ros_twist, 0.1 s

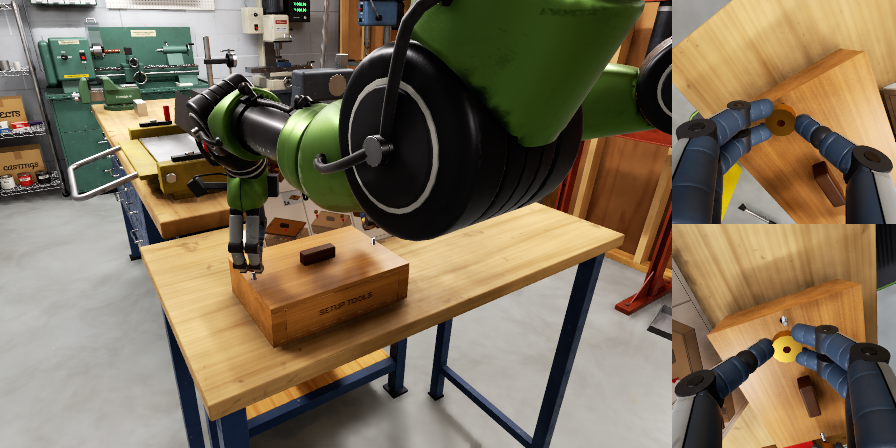R 587 -55 118, -6 2 -100, -95 30 6, 14, tips 0 -16 144, 12 14 145, -12 16 145. L 603 162 102, -3 4 -100, 75 -66 -5, 17, tips 0 17 144, 12 -17 146, -12 -17 146. Base. Camera 59 416 427, 73 -55 -41, -60 -80 0

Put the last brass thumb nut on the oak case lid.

right_twist: {linear: {x: 0.000, y: 0.000, z: 0.000}, angular: {x: 0.00, y: 0.00, z: 0.00}}
right_gripper: {position: 0.000}
right_thumb: {thumb_x: 0.000, thumb_y: 0.000, thumb_z: 0.000}
right_index: {index_x: 0.000, index_y: 0.000, index_z: 0.000}
right_middle: {middle_x: 0.000, middle_y: 0.000, middle_z: 0.000}
left_twist: {linear: {x: -0.010, y: 0.006, z: -0.009}, angular: {x: -0.02, y: 0.13, z: 0.00}}
left_gripper: {position: 0.001}
left_thumb: {thumb_x: 0.000, thumb_y: 0.000, thumb_z: 0.000}
left_index: {index_x: 0.000, index_y: 0.000, index_z: 0.000}
left_middle: {middle_x: 0.000, middle_y: 0.000, middle_z: 0.000}
cmd_vel: {linear: {x: 0.000, y: 0.000}, angular: {z: 0.00}}
